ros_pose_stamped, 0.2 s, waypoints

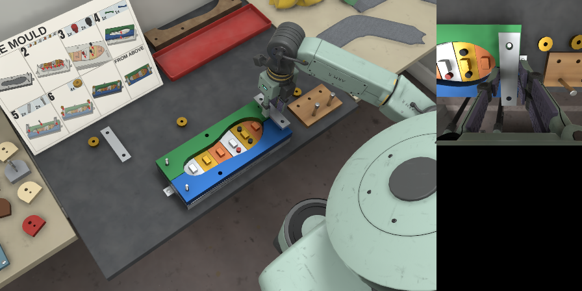R 575 -211 100, 0 0 -100, 0 -100 0, 28. Base. Camera 143 312 1038, 39 -31 -87, -60 -80 2
pose: {position: {x: 0.5745, y: -0.2107, z: 0.0996}, orientation: {x: -1.000, y: 0.002, z: -0.001, w: 0.001}}
gripper: {position: 0.0276}
base: {forward: 0.0000, left: 0.0000, turn_left: 0.000}

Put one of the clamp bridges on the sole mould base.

pose: {position: {x: 0.5742, y: -0.2109, z: 0.0994}, orientation: {x: -1.000, y: 0.002, z: -0.001, w: 0.001}}
gripper: {position: 0.0143}
base: {forward: 0.0000, left: -0.0002, turn_left: 0.000}
